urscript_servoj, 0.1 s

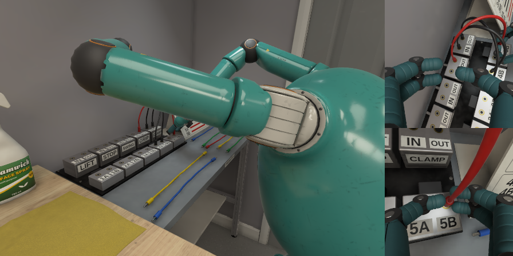R joints 133 24 -125 93 -117 54 9, 619 -12 915, 71 -11 -70, 12 -95 28, 6, tips 0 -13 130, 12 9 131, -12 11 131. L joints 109 72 -76 88 -74 49 -115, 658 161 1099, 52 -49 -70, -83 -49 -27, 16, tips 0 17 130, 12 -16 131, -12 -17 131. Torso joints 442. Base. Camera -102 622 1262, 65 -69 -33, -72 -69 3
servoj([2.3173, 0.4270, -2.1838, 1.6163, -2.0346, 0.9505, 0.1557]) # right
rq_move(243) # right
set_thumb([0.000, -0.013, 0.130]) # right
set_index([0.012, 0.009, 0.131]) # right
set_middle([-0.012, 0.011, 0.131]) # right
servoj([1.9067, 1.2527, -1.3351, 1.5318, -1.2944, 0.8563, -2.0123]) # left
rq_move(223) # left
set_thumb([0.000, 0.017, 0.130]) # left
set_index([0.012, -0.016, 0.131]) # left
set_middle([-0.012, -0.017, 0.131]) # left
set_torso([0.442])
set_base([0.000, 0.000, 0.0000])

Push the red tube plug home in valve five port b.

servoj([2.3163, 0.4264, -2.1841, 1.6151, -2.0354, 0.9507, 0.1567]) # right
rq_move(247) # right
set_index([0.012, 0.003, 0.130]) # right
set_middle([-0.012, 0.011, 0.130]) # right
set_thumb([0.000, 0.018, 0.130]) # left
set_middle([-0.012, -0.016, 0.131]) # left
set_base([0.000, 0.000, 0.0001])
